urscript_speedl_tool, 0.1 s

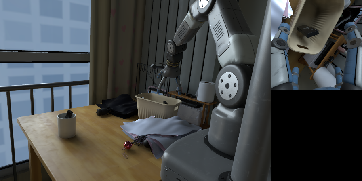R 181 186 961, 3 84 54, 74 -38 55, 126, tips 0 -72 124, 73 0 123, 0 72 123, -73 0 123. Camera 427, 2 23 97, 100 -7 0

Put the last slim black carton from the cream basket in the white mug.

speedl(in_tool([0.002, 0.005, 0.022, 0.00, 0.00, 0.00]), a=5)
rq_move(0)
set_thumb([0.000, 0.043, 0.000])
set_index([-0.063, 0.000, -0.001])
set_middle([0.000, -0.056, 0.004])
set_ring([0.064, 0.000, 0.002])
